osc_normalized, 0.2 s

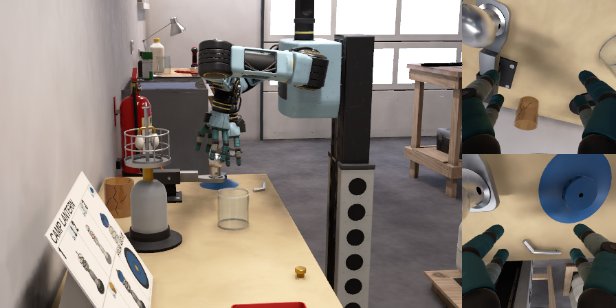R 268 -156 111, -8 1 -100, -1 -100 -1, 86, tips 19 -51 131, 19 51 131, -19 51 131, -19 -51 131. L 349 35 178, 25 6 -97, -39 92 -5, 98, tips 19 57 131, 19 -57 131, -19 -57 132, -19 57 131. Base. Camera 369 1998 614, -4 -97 -22, -100 4 0

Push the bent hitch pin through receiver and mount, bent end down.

[-0.083, 0.056, -0.042, -0.003, -0.024, 0.148, -0.55, 0.000, 0.000, 0.000, 0.000, 0.000, 0.000, 0.000, 0.000, 0.000, 0.000, 0.000, 0.000, 0.009, 0.011, -0.024, 0.026, -0.027, -0.133, -0.77, 0.000, 0.000, 0.000, 0.000, 0.000, 0.000, 0.000, 0.000, 0.000, 0.000, 0.000, 0.000, 0.000, 0.000, 0.000]
